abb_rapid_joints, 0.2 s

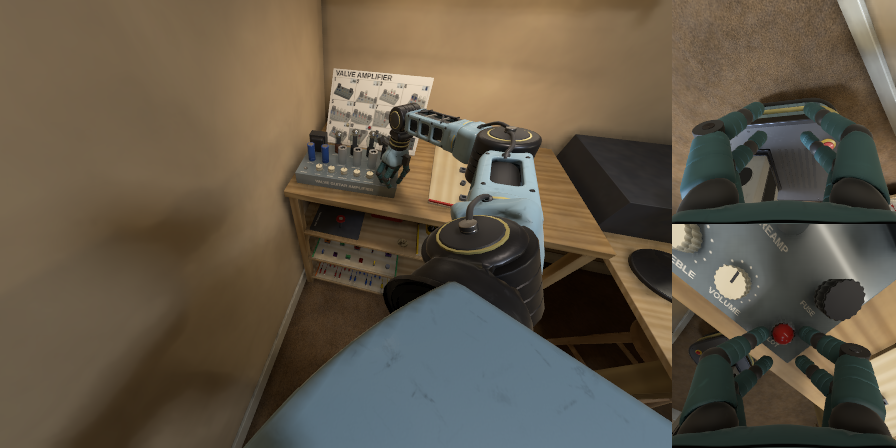R joints 56 83 -66 62 91 -79 83, 389 -648 890, 0 -1 -100, -26 -97 1, 30, tips 19 -23 131, 19 23 131, -19 21 130, -19 -21 130. L joints -1 30 -87 41 -151 13 50, 51 316 418, -10 0 -99, 98 -17 -10, 40, tips 19 28 131, 19 -28 131, -19 -28 131, -19 27 131. Torso joints 703. Base. Head -47 50. Camera 104 -58 1399, 44 -47 -77, -73 -68 0
T_ROB_R: MoveAbsJ [55.6,83.3,-66.3,61.8,91.2,-78.9,82.5], vmax, fine, tool0;
T_ROB_R: g_MoveTo 29.8;
T_ROB_R: Set_thumb [18.8,-23.0,130.7];
T_ROB_R: Set_index [18.6,23.1,130.9];
T_ROB_R: Set_middle [-18.6,20.8,130.2];
T_ROB_R: Set_ring [-18.6,-20.9,130.1];
T_ROB_L: MoveAbsJ [-0.8,30.0,-87.3,41.4,-151.4,13.3,49.8], vmax, fine, tool0;
T_ROB_L: g_MoveTo 40.2;
T_ROB_L: Set_thumb [18.6,28.0,131.3];
T_ROB_L: Set_index [18.6,-28.3,131.3];
T_ROB_L: Set_middle [-18.6,-27.6,131.4];
T_ROB_L: Set_ring [-18.6,27.5,131.4];
Set_torso [703.2];
Set_base [0.0,0.0,0.0];
Set_head [-47.1,50.1];

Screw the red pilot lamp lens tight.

T_ROB_R: MoveAbsJ [55.3,83.0,-65.7,60.6,91.1,-79.1,68.7], vmax, fine, tool0;
T_ROB_R: g_MoveTo 29.5;
T_ROB_R: Set_thumb [18.8,-22.7,130.7];
T_ROB_R: Set_index [18.6,23.4,130.9];
T_ROB_R: Set_middle [-18.6,23.2,130.8];
T_ROB_R: Set_ring [-18.6,-23.1,130.9];
T_ROB_L: g_MoveTo 40.1;
T_ROB_L: Set_thumb [18.6,28.2,131.3];
T_ROB_L: Set_index [18.6,-27.9,131.6];
T_ROB_L: Set_middle [-18.6,-28.1,131.6];
T_ROB_L: Set_ring [-18.6,28.0,131.7];
Set_base [0.0,-0.1,0.0];
